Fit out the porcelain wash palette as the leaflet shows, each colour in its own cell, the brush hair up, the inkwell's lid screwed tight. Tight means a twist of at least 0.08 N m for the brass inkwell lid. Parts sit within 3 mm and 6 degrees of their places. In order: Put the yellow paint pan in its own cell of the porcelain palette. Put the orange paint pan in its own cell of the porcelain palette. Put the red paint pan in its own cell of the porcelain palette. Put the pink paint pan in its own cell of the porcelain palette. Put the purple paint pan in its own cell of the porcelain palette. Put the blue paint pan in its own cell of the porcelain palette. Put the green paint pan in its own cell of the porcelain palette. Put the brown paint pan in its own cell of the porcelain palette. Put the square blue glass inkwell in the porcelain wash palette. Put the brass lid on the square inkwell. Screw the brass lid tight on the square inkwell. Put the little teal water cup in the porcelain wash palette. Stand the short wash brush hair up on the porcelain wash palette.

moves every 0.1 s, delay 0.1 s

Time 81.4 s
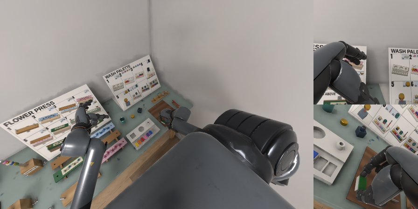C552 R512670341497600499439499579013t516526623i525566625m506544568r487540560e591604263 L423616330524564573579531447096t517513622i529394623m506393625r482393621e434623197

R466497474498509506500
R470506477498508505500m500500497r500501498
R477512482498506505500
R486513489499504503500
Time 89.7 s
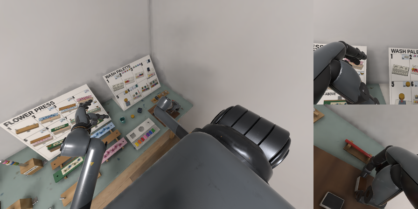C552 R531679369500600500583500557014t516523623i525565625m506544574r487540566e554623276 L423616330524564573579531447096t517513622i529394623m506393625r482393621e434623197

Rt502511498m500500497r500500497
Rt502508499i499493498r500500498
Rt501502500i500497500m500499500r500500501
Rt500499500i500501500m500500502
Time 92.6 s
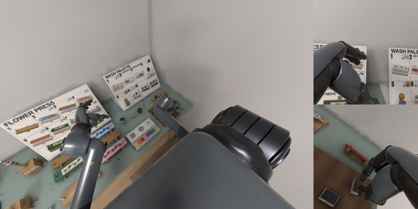C552 R529672366499600500576501565000t518534622i524557623m506544568r487541560e557623273 L423616330524564573579531447096t517513622i529394623m506393625r482393621e434623197

R485491481501481502500t499500501i500501502r500499507
R486494483501481502500t500501501i500500501
R488496485501481503500t500503501i500497501
R488498485501481503500t500504500i500496500
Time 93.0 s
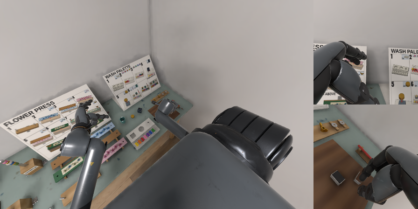C552 R523667360496600501555501583000t517534623i524558625m506544574r487540566e566620267 L423616330524564573579531447096t517513622i529394623m506393625r482393621e434623197

R487499484501481502500t500504500i500495500
R487500484501481502500t500504500i500494500e522488493
R486500483501481503500t500504500e523487494
R486500482501481503500t500504500
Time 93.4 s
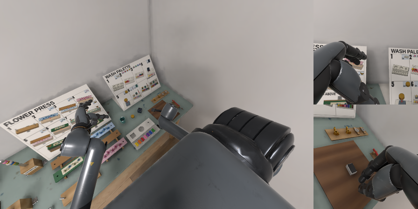C552 R517667353493600501529501596000t517539623i524553625m506544575r487540566e574616262 L423616330524564573579531447096t517513622i529394623m506393625r482393621e434623197

R486500483501481502500t500503499i499495498
R486500483501481503500t501507498i499491497m500500498r500500498
R487501484501481503500t501511496i499488495m500500497r500500497
R489501485501481502500
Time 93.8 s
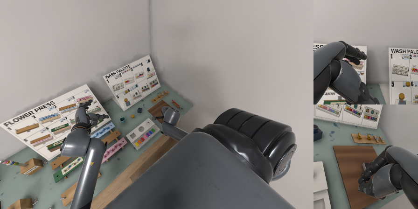C552 R511667346489599500501500600000t516540624i524551625m506544574r487540566e582611261 L423616330524564573579531447096t517513622i529394623m506393625r482393621e434623197

R489501486502481502500m500500497r500500497e519486508
R486503483501481503500m500500497r500500497
R484505481501482503500m500500497
R486506484501483502500m500500497r500500497
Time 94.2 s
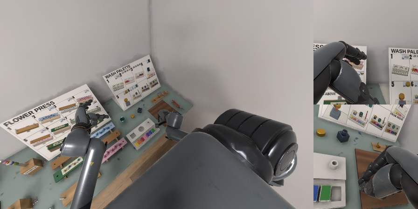C552 R506667340487599499476498597000t515541623i524549624m506544571r487540563e590605263 L423616330524564573579531447096t517513622i529394623m506393625r482393621e434623197

R491507489501485502500m500500497
R494508492500490502500m500500497r500501497
R496509495m500500497
R497506497500499500500m500500497r500501498
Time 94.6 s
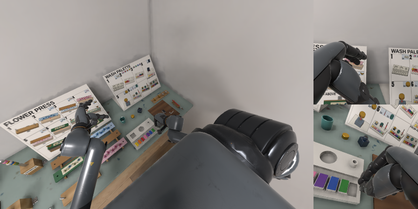C552 R500671333484599497453495588000t515541623i524549624m506544567r487541559e593603267 L423616330524564573579531447096t517513622i529394623m506393625r482393621e434623197

Rm500501498r500501498
Rr500501499
Rm500501499r500501499
hold
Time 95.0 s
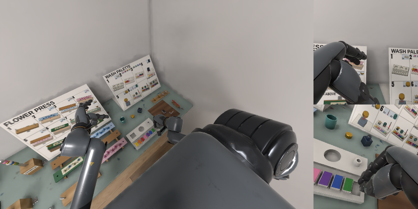C552 R499672332484599497452495588000t515541623i524549624m506545564r487542557e592603267 L423616330524564573579531447096t517513622i529394623m506393625r482393621e434623197

hold
R501500501
hold
hold
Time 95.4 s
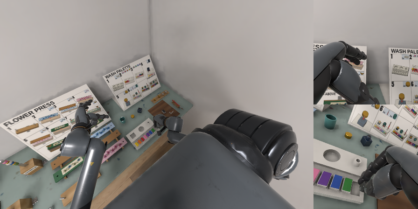C552 R500672333484599497452495588000t515541623i524549624m506545563r486543556e592603267 L423616330524564573579531447096t517513622i529394623m506393625r482393621e434623197

hold
R503497504499505500500t502506497i499493497m500500501r500500501
R507494507499510499500t502494500i501507501m500499505r500499504
R510493510499514498500t502480501i502521501m500498510r500499505
R512492513499517498500t501477501i502525500m500500508r500497507
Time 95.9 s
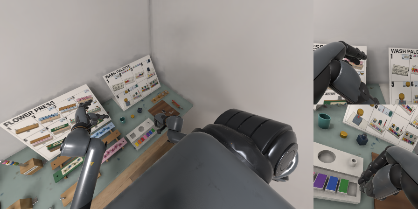C552 R501671334484599497459496591000t515540623i524550625m506545565r487542557e591604265 L423616330524564573579531447096t517513622i529394623m506393625r482393621e434623197

R512493514499518498500t500480501i502521500m500500506r500498507
R513494514499517498500m500500503r500499505e488509493
R512496513499517498500e487509495
R511497513499517498500e485510496
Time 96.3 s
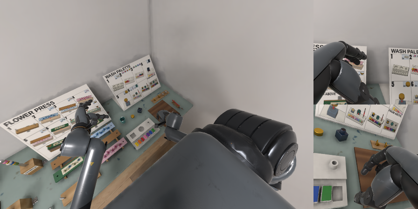C552 R507668340486599499483499599025t517518624i526575625m506544574r487540566e586608260 L423616330524564573579531447096t517513622i529394623m506393625r482393621e434623197

R512498513499518497500m500500501e483512497
R512499514499518497500
R512499515499517498500
R512500515499517498500
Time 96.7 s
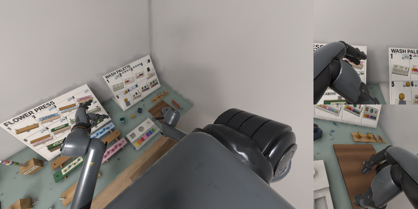C552 R512667346489599501510500600027t516516624i526576625m506544575r487540566e580613259 L423616330524564573579531447096t517513622i529394623m506393625r482393621e434623197

R513500515499518498500
R513500514499518498500
R512500514499517497500
R512502513499517497500
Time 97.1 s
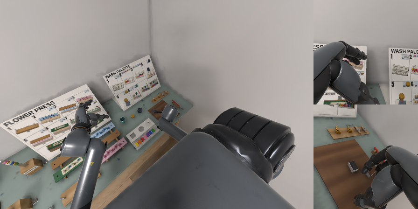C552 R518667352492600501536502593027t516516624i526576625m506544575r487540566e572617260 L423616330524564573579531447096t517513622i529394623m506393625r482393621e434623197

R512503513499517498500
R512503513499518498500e484507513
R512505514499518498500
R512507515499517498500
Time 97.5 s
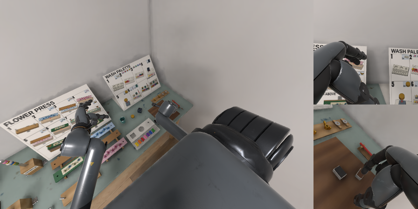C552 R523668358496600501559502581027t516516624i526576625m506544575r487540566e564621264 L423616330524564573579531447096t517513622i529394623m506393625r482393621e434623197

R511508514499517498500
R511508512499516498500
R508508509499513498500e490501514
R505506507499509498500e497500513
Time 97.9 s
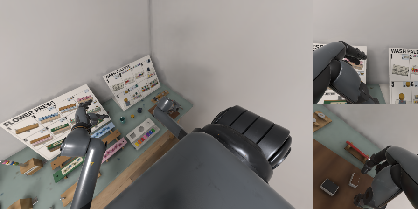C552 R529672364498600500577501563027t516516624i526576625m506544575r487540566e556623270 L423616330524564573579531447096t517513622i529394623m506393625r482393621e434623197

R503502504500505499500
hold
hold
R500500499
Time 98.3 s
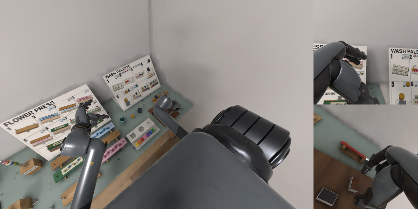C552 R530673365500600500583500556027t516516624i526576625m506544575r487540566e555623274 L423616330524564573579531447096t517513622i529394623m506393625r482393621e434623197

R500501500
R500505504
R501509507500499500500
R501511506
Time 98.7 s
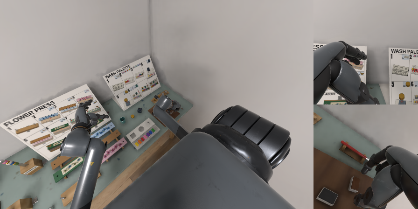C552 R530674366500600500583500556027t516516624i526576625m506544575r487540566e555623275 L423616330524564573579531447096t517513622i529394623m506393625r482393621e434623197

R500511502
R500509500
R500507500
R500505500
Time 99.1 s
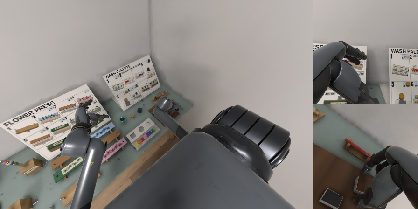C552 R530679367500600500582500557027t516516624i526576625m506544575r487540566e554623275 L423616330524564573579531447096t517513622i529394623m506393625r482393621e434623197

R500504499
R500503500
hold
Rt501500499
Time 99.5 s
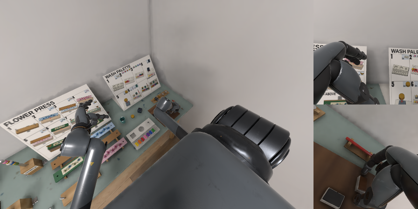C552 R530680368500600500582500557027t516516624i526576625m506544575r487540566e554623276 L423616330524564573579531447096t517513622i529394623m506393625r482393621e434623197

hold
R500502500t501501499
R500500499
R500497499i500501500
Rt500500501
hold
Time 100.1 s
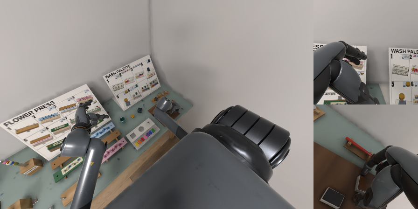C552 R530679367500600500582500557026t517517623i526576625m506544575r487540566e554623275 L423616330524564573579531447096t517513622i529394623m506393625r482393621e434623197

hold
Rt500505500i500495500
hold
Rt500505500
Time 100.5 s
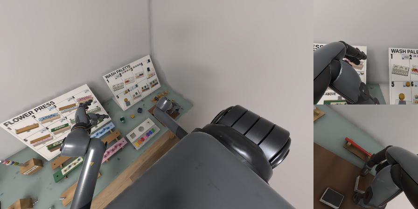C552 R530679367500600500582500557024t517518624i526575625m506544575r487540566e554623275 L423616330524564573579531447096t517513622i529394623m506393625r482393621e434623197

Rt500505500i500495500
Ri500495500
Rt500504500i500495500
Rt500505500i500495500
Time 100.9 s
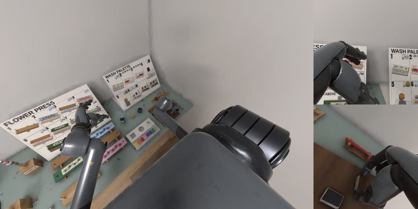C552 R530679367500600500582500557016t517524624i525569625m506544575r487540566e554623275 L423616330524564573579531447096t517513622i529394623m506393625r482393621e434623197

Rt499500500i500499500
Rt500504499i500496499m500500499
Rt501508498i500492498m500500497r500500498
Rt501508498
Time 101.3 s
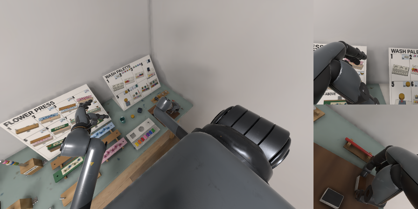C552 R530679367500600500582500557014t517525624i525567625m506544575r487540566e554623275 L423616330524564573579531447096t517513622i529394623m506393625r482393621e434623197

Rt500502500i500498500m500499500r500500499
Rt500498500i500501500m500500502r500500501
Rt500497500i500502500
Rt500497500i500503500
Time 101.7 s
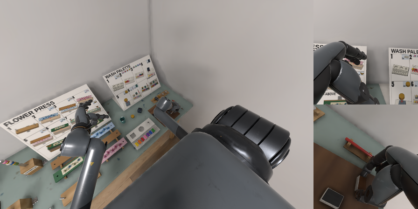C552 R530679367500600500582500557015t516524624i525568625m506543574r487540565e554623275 L423616330524564573579531447096t517513622i529394623m506393625r482393621e434623197

R499498501t500497500i500503500
R499496501500499500500t500494500i500506500
R499497501t501494500i501507500r500500501
hold
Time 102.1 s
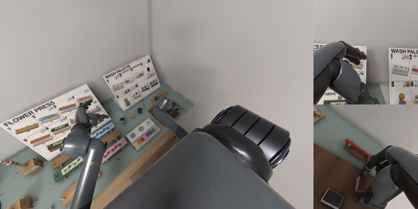C552 R530678368500600500582500558022t516520624i526573625m506544575r487540566e554623276 L423616330524564573579531447096t517513622i529394623m506393625r482393621e434623197

hold
Rt500499500
Rt500505500i500496500
Rt500507500i500494500
Rt500506500
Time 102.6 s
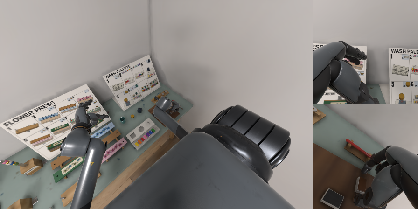C552 R530678368500600500582500558026t517517624i526576625m506544575r487540567e554623276 L423616330524564573579531447096t517513622i529394623m506393625r482393621e434623197

Rt500505500i500494500
Rt500504500i500494500
Rt500504500i500494500
Rt500504500i500494500
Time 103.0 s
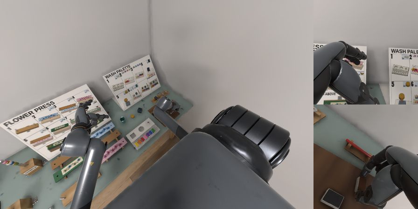C552 R530678368500600500582500558017t517523624i526570625m506544575r487540567e554623276 L423616330524564573579531447096t517513622i529394623m506393625r482393621e434623197

Rt500501499i500497499
Rt500505499i499494498m500500499r500500499
Rt500509498i499491497m500500497r500500497
Rt501511497i499490497
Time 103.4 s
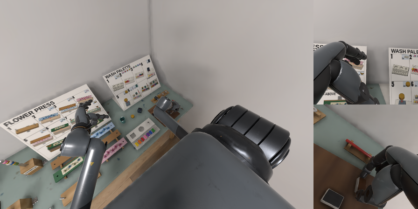C552 R530678368500600500582500558013t517525624i525566625m506544575r487540567e554623276 L423616330524564573579531447096t517513622i529394623m506393625r482393621e434623197

R500498500m500500497r500500497
R499489498500498500500t502511498i499490497m500500497r500500497
R497481496500496500500t502510498m500500497r500500497
R494481492501491501500m500500497r500500497
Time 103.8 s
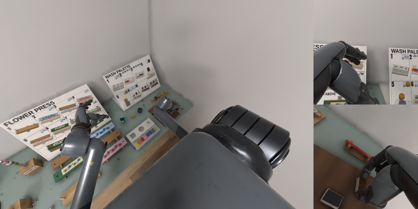C552 R530676367500600500581500559011t516527623i525565625m506544571r487540563e555623275 L423616330524564573579531447096t517513622i529394623m506393625r482393621e434623197

R491485489501485502500i500496499m500500497r500500497e518496489
R489488486501483502500t500502500i500498500m500500497e521494487
R487491484501483502500t499496502i500504503m500500507r500500507
R487494484501482502500t499497502i500504503
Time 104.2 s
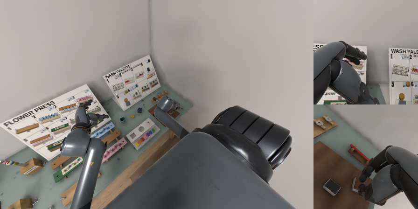C552 R526669363498600501568501573000t518536621i524554622m506544567r487540559e561622271 L423616330524564573579531447096t517513622i529394623m506393625r482393621e434623197

R488496485501482502500t499499502i500502502
R488497486501482502500t500502501i500497501
R488499486501482502500t500504500i500496500
R489500485501483502500t500505500i500495500
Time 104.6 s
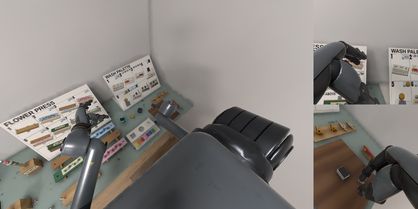C552 R520667357495600502547501589000t517534623i524557625m506544575r487540567e569619265 L423616330524564573579531447096t517513622i529394623m506393625r482393621e435623197

R488500485501483502500t500505500i500494500
R487499485501482502500e520489496
R487500485501482502500t500504500e520488498
R488501484500483502500t500504499i499495498r500500499e518489498
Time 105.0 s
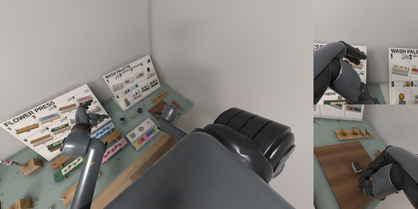C552 R515667351492600501521500598000t517539624i524552625m506544575r487540567e576615262 L423616330524564573579531447096t517513622i529394623m506393625r482393621e434623197

R488500485501483502500t501508497i499491496m500500497r500500497e517489499
R488500485501482503500t501511496i499488495
R488500486501482502500m500500497r500500497
R488501486500482502500m500500497r500500497
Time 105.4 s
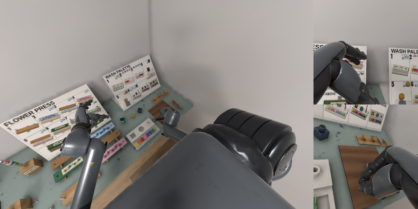C552 R509667344489599500495499600000t516541623i524550624m506544573r487540565e584610261 L423616330524564573579531447096t517513622i529394623m506393625r482393621e434623197

R488502486500483502500m500500497r500500497
R487504484501483502500m500500497r500500497
R486505483501483502500m500500497r500500497
R489505487501484502500m500500497
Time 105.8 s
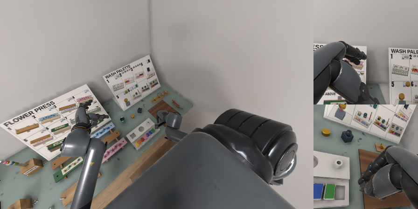C552 R504668337487599498469498595000t515541623i524549624m506544569r487540561e589606264 L423616330524564573579531447096t517513622i529394623m506393625r482393621e434623197

R492506491500487502500m500500497r500501497
R495508495500492501500m500500497
R496509496500497501500m500500497
Rm500501498r500501499
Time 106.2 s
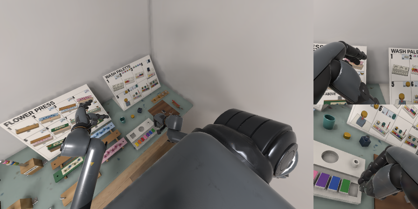C552 R500671333485599496452497588000t515541623i524549624m506544566r487541558e592603268 L423616330524564573579531447096t517513622i529394623m506393625r482393621e434623197

R499502499r500501499
Rr500501499
Rr500501499
R501499501
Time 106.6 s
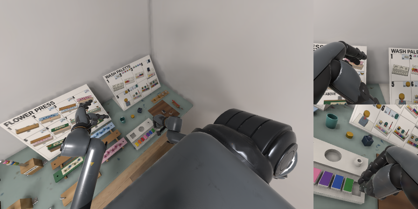C552 R499673332485599496451496587000t515541623i524549624m506545564r487542557e592604267 L423616330524564573579531447096t517513622i529394623m506393625r482393621e435623197

R504496504500505499500t502501499i500499499m500499502r500500502
R508493507500510499500t501486501i501515502m500500506r500499505
R511492510499514499500t502477501i502521501m500499510r500498509e495504491
R513491513499516498500t501477501i502523501m500500509
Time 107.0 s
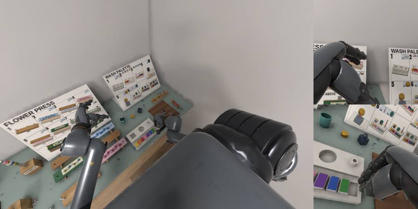C552 R501671334485599497458497591000t516539623i524552625m506544566r487542558e591604265 L423616330524564573579531447096t517513622i529394623m506393625r482393621e434623197

R514492515499517498500i501516500r500499505
R514495515499517498500i501509499r500500503
R514496514499518497500m500500501
R513497514499518497500r500500501
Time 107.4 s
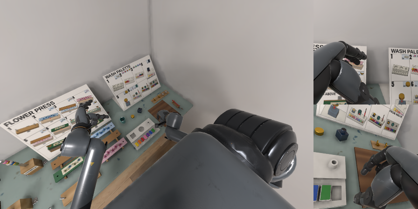C552 R507668340487599498482499598026t517517624i526575625m506544575r487541566e587607261 L423616330524564573579531447096t517513622i529394623m506393625r482393621e434623197

R513498514499517498500
R514499515500517498500
R515500516500517497500
R515500516499517497500e485510505
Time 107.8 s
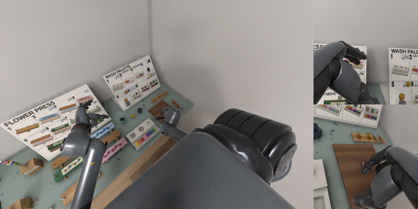C552 R513667346490600500508501600028t517516624i526577625m506544575r487541567e581612259 L423616330524564573579531447096t517513622i529394623m506393625r482393621e435623197

R514500515499517498500e485510507
R514501515499518498500e484510507
R513502514499518498500
R513503514499517497500
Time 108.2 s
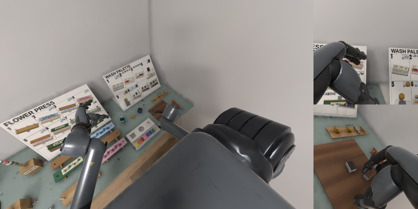C552 R519667352493600501530501595028t517516624i526577625m506544575r487541567e574616261 L423616330524564573579531447096t517513622i529394623m506393625r482393621e434623197

R513505514499517497500
R514507515499517498500
R513509515499517498500
R512509514500516498500
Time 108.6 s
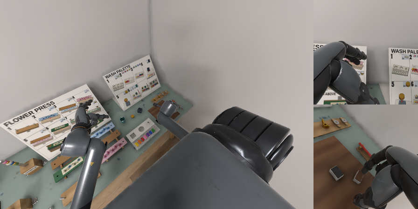C552 R526669359497600500557501582028t517516624i526577625m506544575r487541567e566620265 L423616330524564573579531447096t517513622i529394623m506393625r482393621e434623197

R510508510500513498500
R507506507499509498500
R503503504500505499500
hold
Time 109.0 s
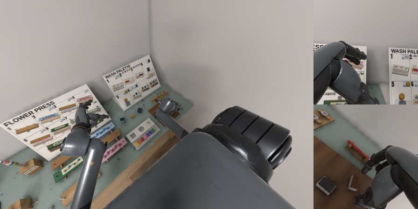C552 R530673364500600500572500570028t517516624i526577625m506544575r487541567e560622270 L423616330524564573579531447096t517513622i529394623m506393625r482393621e434623197

hold
hold
R500505503
R500510506
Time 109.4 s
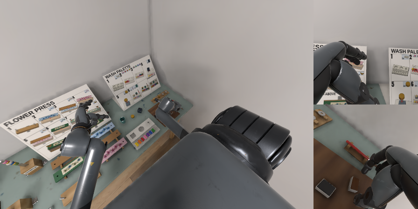C552 R530673364500600500573500568028t517516624i526577625m506544575r487541567e559622270 L423616330524564573579531447096t517513622i529394623m506393625r482393621e434623197

R500512505
R500511502500499500500
R500509500
R500507500500500500500
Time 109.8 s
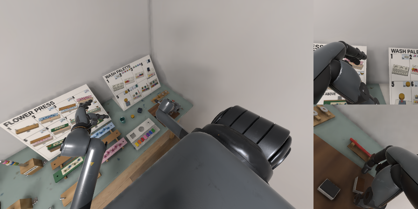C552 R530678366500600500572500569028t517516624i526577625m506544575r487541567e558623271 L423616330524564573579531447096t517513622i529394623m506393625r482393621e434623197

R500505500e502499503
R500504500
R500503500
Rt500501499
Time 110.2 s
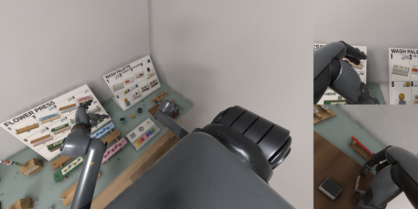C552 R530680366500600500572500569028t517515624i526577625m506544575r487541567e559622273 L423616330524564573579531447096t517513622i529394623m506393625r482393621e434623197

hold
hold
R501500500
R501497499t501502500
Rt500501500
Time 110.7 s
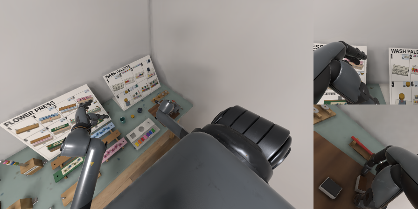C552 R530680366500600500572500569028t517516623i526576625m506544575r487541567e559622273 L423616330524564573579531447096t517513622i529394623m506393625r482393621e435623197

hold
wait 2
Rt500504500i500496500
hold
Rt500504500i499496500
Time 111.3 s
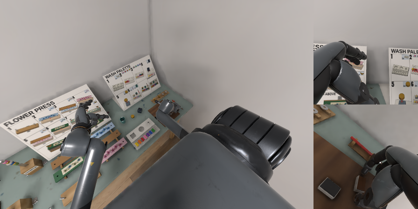C552 R530679366500600500573500569025t517518623i526575625m506544575r487541567e559622272 L423616330524564573579531447096t517513622i529394623m506393625r482393621e434623197

Rt500503500i500496500
Rt500503500i500496500
Ri500496500
Rt500503500i500496500
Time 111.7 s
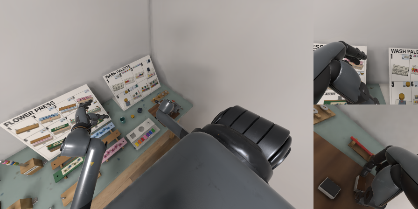C552 R530679366500600500573500569018t517522623i526570625m506544575r487541567e559622272 L423616330524564573579531447096t517513622i529394623m506393625r482393621e434623197

Rt500503500i500496500
Rt500503500i500496500
Rt500499500i500499500
Rt500501500i500499500
hold
Rt500501500i500501500
